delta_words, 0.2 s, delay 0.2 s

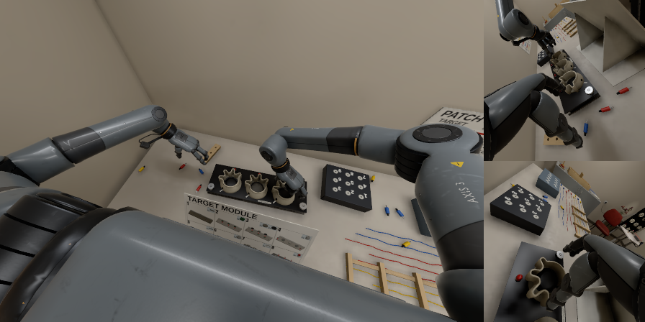R 196 622 274, 0 100 1, 80 0 -60, 96, tips 16 -13 122, 29 104 124, 6 106 125, -13 40 66. L -215 580 386, -1 100 0, -98 -1 19, 96, tips 17 11 122, 29 -104 124, 6 -104 125, -13 -40 67. Base. Head 17 57. Camera 757, 0 84 54, 100 0 0

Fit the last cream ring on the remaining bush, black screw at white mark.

R right 34 up 32 near 12 cw 10t500500500i500502499m500501500r500500500 L right 0t500500501i500500500m500500500r500500500 B500500500
